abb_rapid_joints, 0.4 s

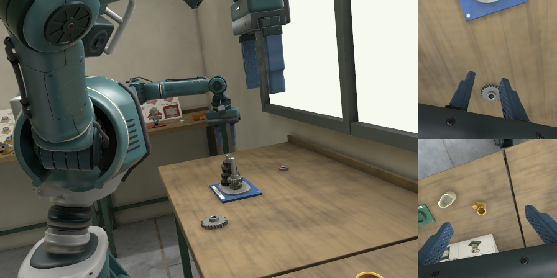R joints -13 125 42 102 -50 104 -146, 354 -325 376, 0 0 -100, 0 100 0, 110. L joints 109 79 -110 97 91 -87 84, 423 462 122, 2 4 -100, -91 42 0, 38. Torso joints 406. Base. Camera 195 -880 420, 12 97 -20, 98 -15 -14
T_ROB_R: MoveAbsJ [-13.1,124.8,41.9,102.4,-50.2,103.7,-145.5], vmax, fine, tool0;
T_ROB_R: g_MoveTo 110.0;
T_ROB_L: MoveAbsJ [109.1,78.6,-110.4,97.5,91.1,-87.4,83.7], vmax, fine, tool0;
T_ROB_L: g_MoveTo 37.8;
Set_torso [405.8];
Set_base [0.0,0.0,0.0];

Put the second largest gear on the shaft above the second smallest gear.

T_ROB_L: MoveAbsJ [101.4,77.2,-110.9,78.3,93.8,-80.7,64.9], vmax, fine, tool0;
T_ROB_L: g_MoveTo 44.3;
